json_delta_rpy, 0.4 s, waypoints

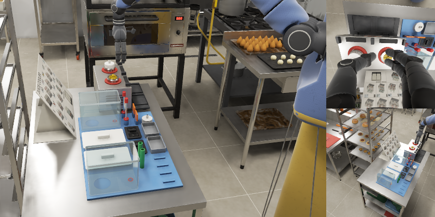R 147 -1091 262, 3 5 -100, 71 71 6, 23, tips 0 -23 177, 15 22 178, -15 22 178. Base. Camera 1535 -42 1000, -75 -42 -51, -51 86 6

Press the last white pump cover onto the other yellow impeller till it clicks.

{"arm": {"position": {"x": 43.2, "y": 126.6, "z": -53.1}, "rotation": {"roll": -0.3, "pitch": 0.7, "yaw": -0.6}, "grip": 0.16, "thumb": {"thumb_x": 0.0, "thumb_y": -1.0, "thumb_z": 0.0}, "index": {"index_x": 0.0, "index_y": 1.0, "index_z": 0.0}, "middle": {"middle_x": 0.0, "middle_y": 0.7, "middle_z": 0.0}}}
